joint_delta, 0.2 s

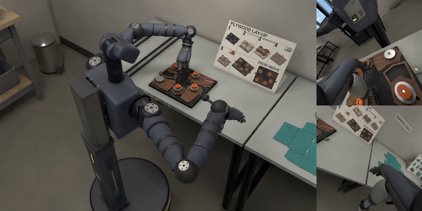R joints 82 107 -67 131 -94 66 -153, 381 -419 155, 0 0 -100, 100 0 0, 96, tips 15 -12 123, 21 106 124, 4 106 125, -13 107 122, -28 104 102. L joints 98 20 -103 62 136 -98 -110, 532 94 97, 0 0 -100, 88 48 0, 42, tips 15 -18 124, 24 -75 126, 6 -76 125, -10 -40 65, -22 -39 59. Torso joints 624. Base. Camera -476 -1035 1351, 41 56 -72, 78 -62 -4

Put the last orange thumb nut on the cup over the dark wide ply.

R500501500500500500500500t500500500i500500500r500500500 L497552500482513577612499t500499500i500499500m499500500r500500500l500500500
